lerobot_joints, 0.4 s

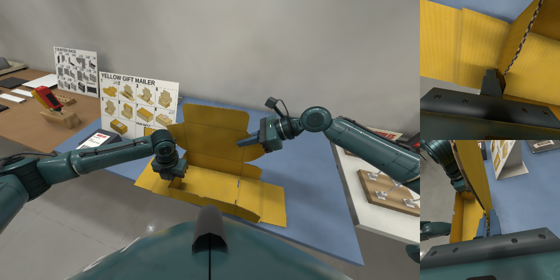R joints 50 55 -54 112 97 -53 -34, 458 -104 184, 20 77 -61, 97 -26 -1, 3. L joints 60 37 -81 105 65 -87 53, 409 134 23, -1 0 -100, -24 -97 0, 0. Torso joints 389. Base. Head 0 45. Camera 111 0 540, 71 0 -71, 0 -100 0
{"right_j1.pos": 49.9, "right_j2.pos": 54.9, "right_j3.pos": -54.1, "right_j4.pos": 111.9, "right_j5.pos": 97.1, "right_j6.pos": -52.9, "right_j7.pos": -33.5, "right_grip.pos": 2, "left_j1.pos": 59.9, "left_j2.pos": 37.4, "left_j3.pos": -81.3, "left_j4.pos": 105.1, "left_j5.pos": 64.9, "left_j6.pos": -86.7, "left_j7.pos": 53.1, "left_grip.pos": 0, "t1.pos": 389.3, "forward.pos": 0.0, "left.pos": 0.0, "turn_left.pos": 0.0, "pan.pos": -0.1, "tilt.pos": 44.9}

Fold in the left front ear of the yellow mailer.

{"right_j1.pos": 50.0, "right_j2.pos": 54.8, "right_j3.pos": -54.2, "right_j4.pos": 111.7, "right_j5.pos": 97.3, "right_j6.pos": -53.2, "right_j7.pos": -33.7, "right_grip.pos": 0, "left_j1.pos": 58.3, "left_j2.pos": 30.5, "left_j3.pos": -82.7, "left_j4.pos": 108.6, "left_j5.pos": 61.6, "left_j6.pos": -89.8, "left_j7.pos": 62.9, "left_grip.pos": 0, "t1.pos": 389.3, "forward.pos": 0.0, "left.pos": 0.1, "turn_left.pos": 0.0, "pan.pos": -0.2, "tilt.pos": 44.9}
